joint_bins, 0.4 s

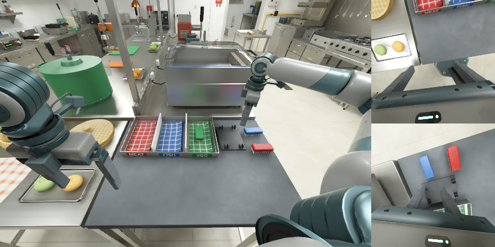R joints 102 79 -97 109 93 -93 -12, 492 -516 107, 0 0 -100, -66 75 0, 52. L joints 105 33 -84 135 -71 91 -104, 395 111 188, 1 0 -100, -44 -90 0, 128. Torso joints 693. Base. Camera 131 -38 546, 68 -32 -66, -42 -91 0

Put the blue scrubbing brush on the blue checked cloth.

120 144 129 119 122 134 43 104 128 128 128 128 128 128 128 255 128 128 128 128
